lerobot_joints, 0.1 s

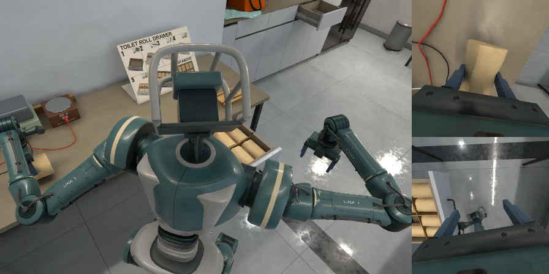R joints 94 80 -87 118 -90 93 58, 386 -367 942, 8 -3 -100, -34 -94 0, 98. L joints -63 28 92 104 70 -109 96, -25 629 878, 0 1 -100, -53 -85 0, 63. Torso joints 335. Base. Camera -387 -147 1727, 66 20 -72, 35 -93 7
{"right_j1.pos": 94.3, "right_j2.pos": 79.9, "right_j3.pos": -87.0, "right_j4.pos": 118.1, "right_j5.pos": -90.0, "right_j6.pos": 93.5, "right_j7.pos": 58.3, "right_grip.pos": 89, "left_j1.pos": -63.4, "left_j2.pos": 28.0, "left_j3.pos": 92.3, "left_j4.pos": 104.3, "left_j5.pos": 69.7, "left_j6.pos": -109.4, "left_j7.pos": 96.4, "left_grip.pos": 57, "t1.pos": 334.7, "forward.pos": 0.0, "left.pos": 0.0, "turn_left.pos": 0.0}

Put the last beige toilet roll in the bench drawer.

{"right_j1.pos": 94.3, "right_j2.pos": 79.9, "right_j3.pos": -87.0, "right_j4.pos": 118.1, "right_j5.pos": -90.0, "right_j6.pos": 93.5, "right_j7.pos": 58.3, "right_grip.pos": 89, "left_j1.pos": -63.5, "left_j2.pos": 29.6, "left_j3.pos": 93.0, "left_j4.pos": 108.8, "left_j5.pos": 72.1, "left_j6.pos": -111.9, "left_j7.pos": 98.9, "left_grip.pos": 55, "t1.pos": 334.6, "forward.pos": -0.1, "left.pos": 0.1, "turn_left.pos": 0.0}
